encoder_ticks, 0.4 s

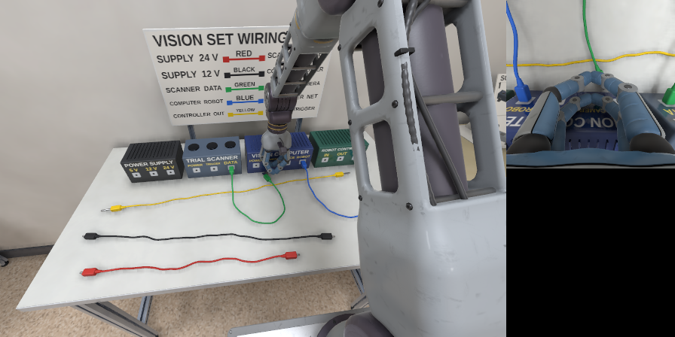R joints -4 36 104 1 43 -90, 816 42 896, -6 1 -100, -6 100 2, 0, tips 19 -4 146, 18 6 147, -18 6 142, -18 -5 142. Torso joints 416. Base. Head -7 43. Camera 292 180 1392, 73 -9 -68, -12 -99 0
2002,2462,3235,2065,2532,1019,0,19,-4,146,18,6,147,-18,6,142,-18,-5,142,416,0,0,2048,1968,2538

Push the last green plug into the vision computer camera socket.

2003,2460,3240,2065,2531,1018,0,19,-8,145,18,6,146,-18,17,146,-18,-16,146,416,0,0,2048,1968,2538
